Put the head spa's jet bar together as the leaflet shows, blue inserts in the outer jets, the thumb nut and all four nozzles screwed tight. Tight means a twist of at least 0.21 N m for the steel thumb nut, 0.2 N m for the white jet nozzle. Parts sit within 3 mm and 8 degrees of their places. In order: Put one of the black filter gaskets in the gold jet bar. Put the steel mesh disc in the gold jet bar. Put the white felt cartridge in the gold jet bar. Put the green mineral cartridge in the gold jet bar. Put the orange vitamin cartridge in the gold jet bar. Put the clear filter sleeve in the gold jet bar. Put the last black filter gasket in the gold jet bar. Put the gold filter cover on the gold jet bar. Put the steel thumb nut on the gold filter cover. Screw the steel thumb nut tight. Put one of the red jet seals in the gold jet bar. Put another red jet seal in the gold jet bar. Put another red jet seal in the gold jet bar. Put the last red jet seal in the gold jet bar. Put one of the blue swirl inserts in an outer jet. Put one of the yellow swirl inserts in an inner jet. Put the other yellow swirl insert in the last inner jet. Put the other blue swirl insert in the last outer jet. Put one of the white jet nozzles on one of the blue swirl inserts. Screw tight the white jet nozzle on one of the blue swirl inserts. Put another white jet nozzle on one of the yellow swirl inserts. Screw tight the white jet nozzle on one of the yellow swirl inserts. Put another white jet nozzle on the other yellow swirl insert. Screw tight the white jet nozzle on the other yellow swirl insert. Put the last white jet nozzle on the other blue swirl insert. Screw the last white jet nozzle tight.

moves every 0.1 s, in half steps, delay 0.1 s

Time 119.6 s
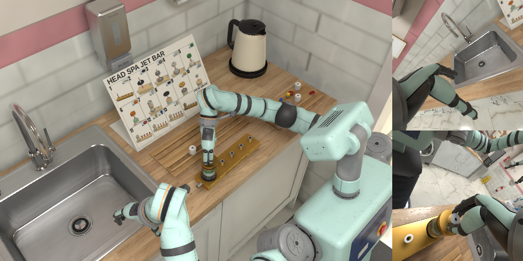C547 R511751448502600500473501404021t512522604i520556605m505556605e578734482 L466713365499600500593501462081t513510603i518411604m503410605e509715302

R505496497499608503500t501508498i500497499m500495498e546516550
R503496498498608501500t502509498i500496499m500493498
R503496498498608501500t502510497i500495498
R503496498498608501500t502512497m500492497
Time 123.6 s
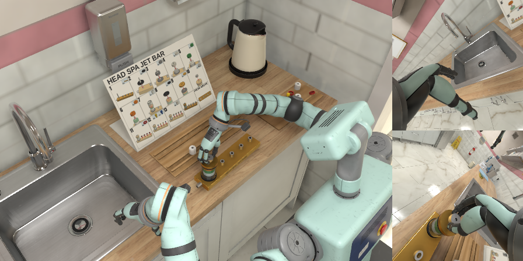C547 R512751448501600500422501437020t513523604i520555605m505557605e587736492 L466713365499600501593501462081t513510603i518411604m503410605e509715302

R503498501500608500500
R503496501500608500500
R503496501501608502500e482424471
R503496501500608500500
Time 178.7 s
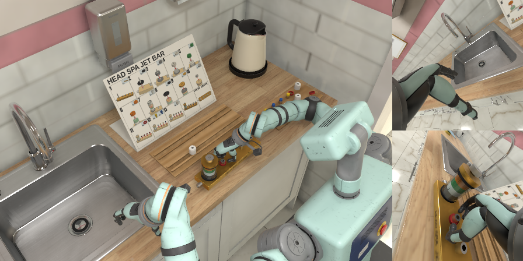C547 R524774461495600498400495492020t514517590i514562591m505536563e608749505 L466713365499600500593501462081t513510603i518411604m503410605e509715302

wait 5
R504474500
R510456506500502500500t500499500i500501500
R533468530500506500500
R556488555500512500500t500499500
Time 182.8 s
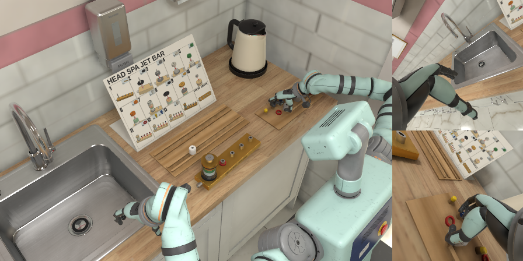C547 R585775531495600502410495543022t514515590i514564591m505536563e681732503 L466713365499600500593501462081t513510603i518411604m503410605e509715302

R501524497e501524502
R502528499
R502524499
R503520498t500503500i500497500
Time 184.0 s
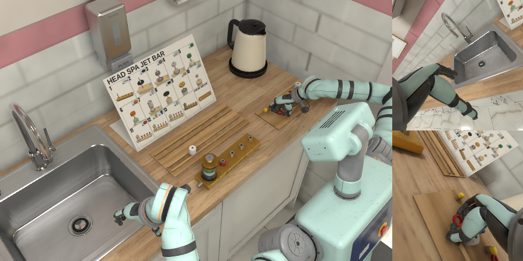C547 R585781530495600502410495543014t514519590i515554591m505536562e680736504 L466713365499600501593501462081t513510603i518411604m503410605e509715302

Rt500504501i500495500
Rt500500501i500499500
Rt500501500i500498499m500500499
Rm500500498
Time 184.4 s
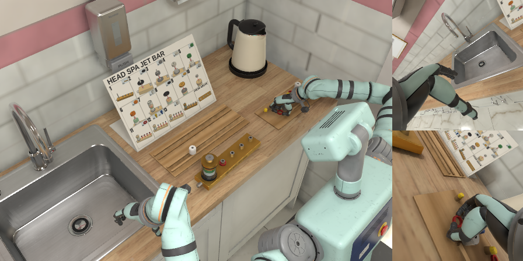C547 R585781530495600502410495543010t514521591i515552592m505536562e680736504 L466713365499600501593502462081t513510603i518411604m503410605e509715302

hold
Rm500500498
R501504502
R501494502
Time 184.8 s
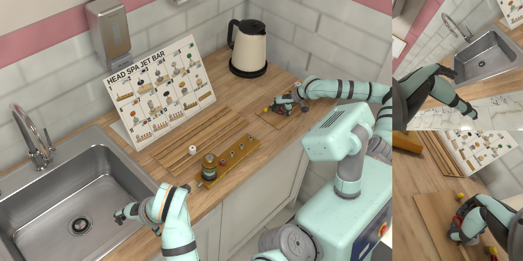C547 R585781530495600502410495543010t514521590i515552592m505536560e680736504 L466713365499600501593502462081t513510603i518411604m503410605e509715302

R503482501
R503470501m500501499
R500466496
R485468477499494503500
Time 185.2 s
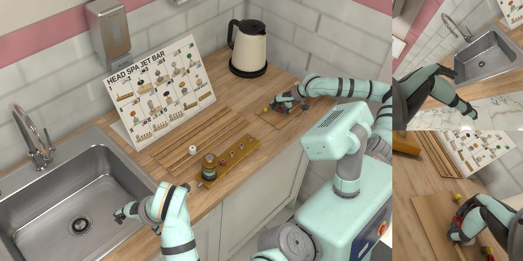C547 R585778531495600502410495543010t514521591i515552592m505536559e681734504 L466713366499600500593501462081t513510603i518411604m503410605e509715302

R468474456500490504500
R452478440501486506500
R442480429501482506500
R437482425501480506500
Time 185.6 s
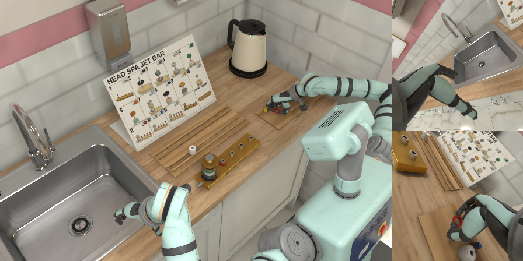C547 R578773522492600502407492537011t514521591i515552592m505537559e677735506 L466713365498600500593502462081t513510603i518411604m503410605e509715302

R434482424500480509500
R436482423500482509500
R440484421500482509500
R442486422500480509500
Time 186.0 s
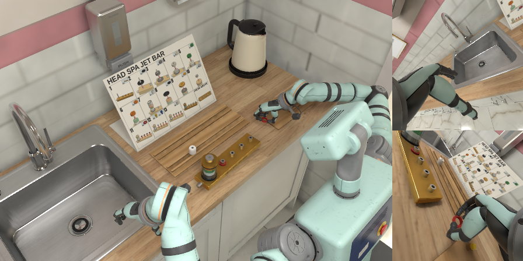C547 R562769504486599501403486521011t514521591i515552592m505537559e660743512 L466713365499600500593501462081t513510603i518411604m503410605e509715302

R443484424501480506500
R443482427499482507500
R442482429500482509500
R442484429500482509500
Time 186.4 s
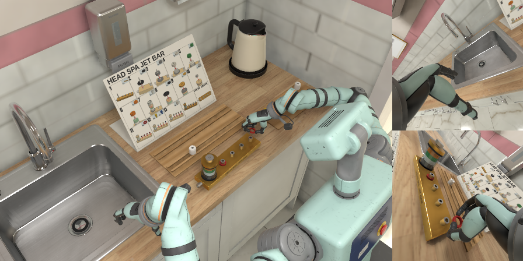C547 R550766489482598500402482509010t514521591i515552592m505537559e647746514 L466713365499600500593501462081t513510603i518411604m503410605e509715302

R446486432499482507500
R456490447501484506500e436520488
R465494462501488506500
R478500473500492504500
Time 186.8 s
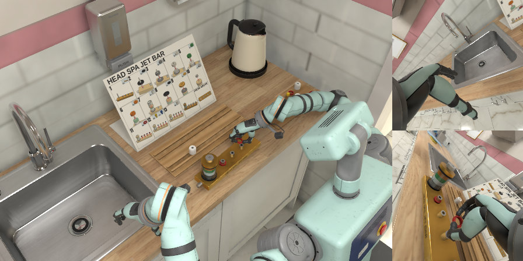C547 R537764475477597498403477495010t514521591i515551592m505537559e631749512 L466713365499600500593501462081t513510603i518411604m503410605e509715302

R487504482t500502499
R494510490
R498516497
R501512497
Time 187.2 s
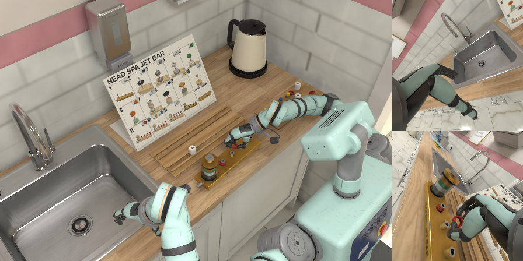C547 R533765470476597497403476492010t514522590i515552592m505537559e626751511 L466713365499600500593501462081t513510603i518411604m503410605e509715302

hold
hold
hold
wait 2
R504496503
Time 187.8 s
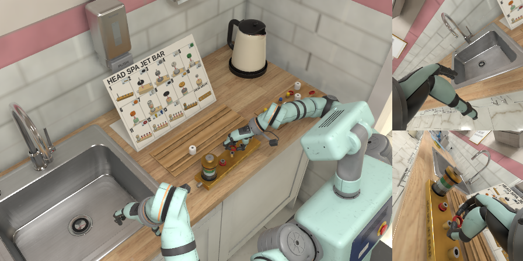C547 R533767470476597497403476492010t514522590i515552592m505537559e626753510 L466713365499600500593501462081t513510603i518411604m503410605e509715302

hold
hold
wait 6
R503506498
R505514493
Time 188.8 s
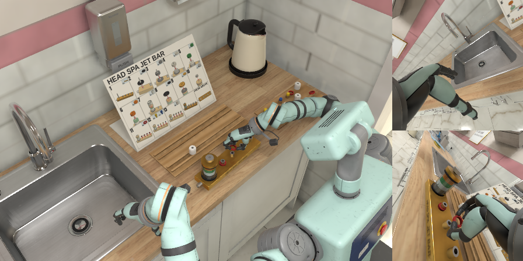C547 R533767470476597497403476492010t514522590i515552592m505537559e626752511 L466713365499600500593501462081t513510603i518411604m503410605e509715302

R505514493
R504512495
R505510497
R503510498
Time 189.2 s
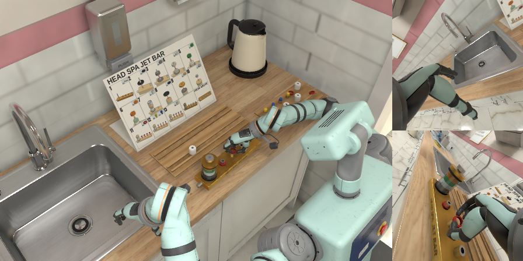C547 R533770469476597497403475492010t514522590i515552592m505537559e626755510 L466713365499600500593501462081t513510603i518411604m503410605e509715302

hold
R500500500
R497498499
R495498498
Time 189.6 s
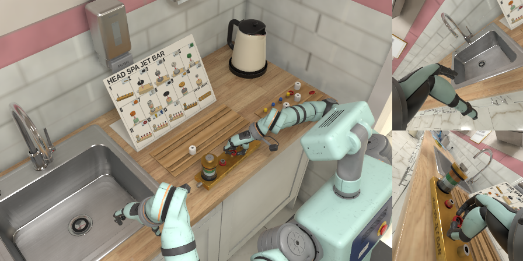C547 R533772469476597497403476492010t514522590i515552592m505537559e626756510 L466713365499600500593501462081t513510603i518411604m503410605e509715302

R497500499
R502502499
R504502500
R504504500499500498500
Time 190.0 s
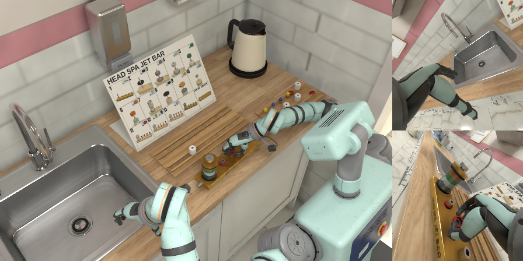C547 R532773469476597497403476492010t514522590i515552592m505537559e625757509 L466713365499600500593501462081t513510603i518411604m503410605e509715302

R504504500499500489500
R504504500499500478500
R501508502499500473500t499500500i500497499
R501510502500500475500
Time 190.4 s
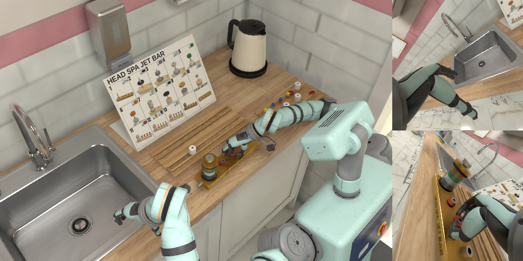C547 R533774469484599496402484492009t514523590i515552592m505537559e623754510 L466713365499600500593501462081t513510603i518411604m503410605e509715302

R501504502498500485500
hold
Rt500501500
hold
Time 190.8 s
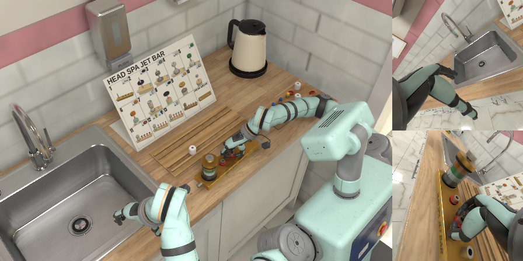C547 R533776469497600495400496492009t514522590i515551592m505537559e619750509 L466713365499600500593501462081t513510603i518411604m503410605e509715302

hold
Rt499500500i500499500
Rt500499500i500501500
Rt500498500
R502500499t500497500i500502500
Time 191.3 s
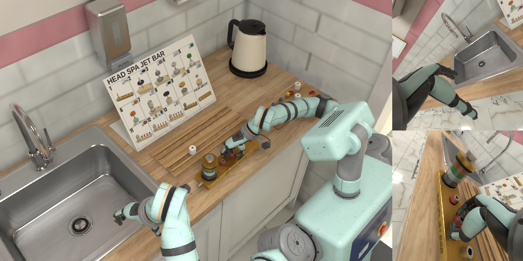C547 R533776469496600496400496492009t514522591i515551592m505537559e619750509 L466713365499600500593501462081t513510603i518411604m503410605e509715302

Rt499497501i499503500
Rt499494501i499508500m500500501
Rt499491501i499511499m500500502
R504498500t499490501i499508500m500500503
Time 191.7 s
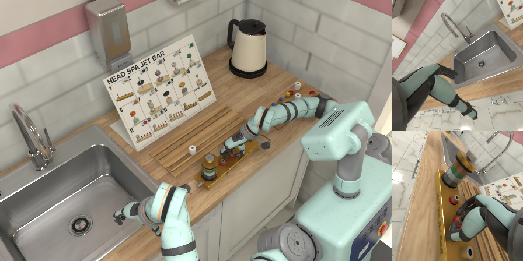C547 R532776469496600496400496492014t514520590i514555592m505537559e619750509 L466713365499600500593501462081t513510603i518411604m503410605e509715302

R504498500500500500500t499492500i499503500
R504496500t500494500m500500502
R504478500
R506458503t501498500
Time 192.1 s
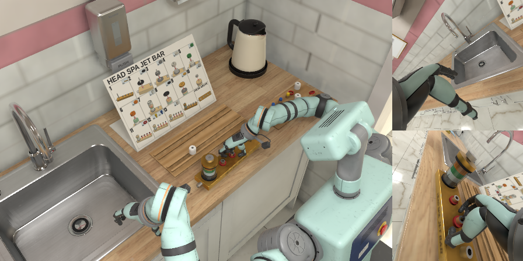C547 R533776469497600496400497492026t513511591i514562592m505537562e619750509 L466713365499600500593501462081t513510603i518411604m503410605e509715302

R517458518500502500500t501504500
R528470537500506500500t500502500i500501500
R544486558501510502500t500505500
R559498572501512502500t499502500i500499500
